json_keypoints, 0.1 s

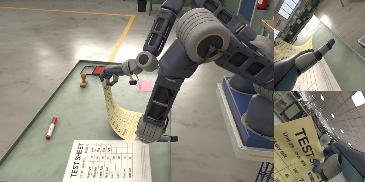R 802 -91 163, 43 -9 -90, 90 -4 44, 0, tips 14 32 90, 16 42 92, 6 38 53, -8 36 47. L 596 137 24, -1 1 -100, -24 97 1, 66, tips 87 -45 64, 22 -118 84, 3 -129 85, -14 -119 85. Camera 574 872 695, 8 -86 -50, -99 -11 4
{"right": {"points": [750.1, -80.2, 270.5, 793.2, -90.6, 158.5, 811.1, -91.4, 167.3], "thumb": [14.1, 31.8, 90.4], "index": [16.1, 41.8, 91.6], "middle": [5.6, 37.7, 52.7], "ring": [-8.2, 35.8, 47.4]}, "left": {"points": [596.9, 135.7, 143.6, 585.6, 178.2, 24.0, 605.9, 94.9, 23.2], "thumb": [86.7, -45.1, 64.4], "index": [21.9, -118.1, 84.5], "middle": [3.5, -128.9, 85.4], "ring": [-14.3, -118.9, 84.8]}}

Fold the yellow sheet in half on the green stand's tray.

{"right": {"points": [751.9, -78.5, 270.0, 795.4, -91.7, 158.5, 813.3, -92.3, 167.4], "thumb": [15.5, 38.6, 87.0], "index": [17.7, 35.7, 87.8], "ring": [-8.2, 35.0, 48.1]}, "left": {"points": [596.8, 135.9, 143.6, 585.5, 178.4, 24.0, 605.9, 95.0, 23.2], "thumb": [86.2, -44.5, 64.3], "index": [21.9, -117.9, 84.6], "middle": [3.4, -129.5, 84.8], "ring": [-14.2, -118.7, 84.8]}}
